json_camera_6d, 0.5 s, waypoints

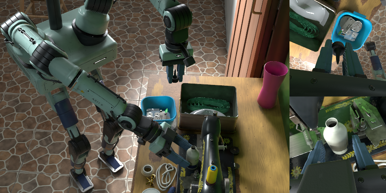R 134 188 1221, 81 56 19, -31 67 -67, 54. L 97 -62 1240, 2 71 70, -98 15 -13, 23. Camera 1041, -2 -71 -70
{"right": {"position": [0.134, 0.188, 1.221], "rotation": [0.503, -0.483, -0.717, -0.314, 0.671, -0.672], "gripper": 0.054}, "left": {"position": [0.097, -0.062, 1.240], "rotation": [0.196, 0.687, -0.700, -0.980, 0.151, -0.127], "gripper": 0.023}}

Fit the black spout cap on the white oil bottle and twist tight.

{"right": {"position": [0.149, 0.194, 1.220], "rotation": [0.501, -0.484, -0.717, -0.316, 0.669, -0.673], "gripper": 0.053}, "left": {"position": [0.097, -0.062, 1.240], "rotation": [0.197, 0.687, -0.700, -0.980, 0.151, -0.127], "gripper": 0.010}}
